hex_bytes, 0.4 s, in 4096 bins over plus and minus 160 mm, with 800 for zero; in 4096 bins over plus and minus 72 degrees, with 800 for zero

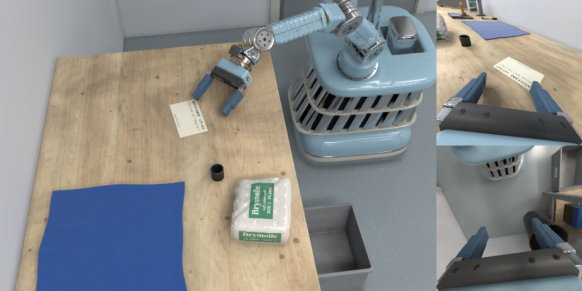R 67 1072 1731, 0 100 0, 8 0 -100, 94. L -70 1052 1062, -60 36 -71, -76 3 65, 94. Camera 1971, -4 76 65, 100 5 0

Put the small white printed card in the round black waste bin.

8018018008008008000007D47B979E800800800000
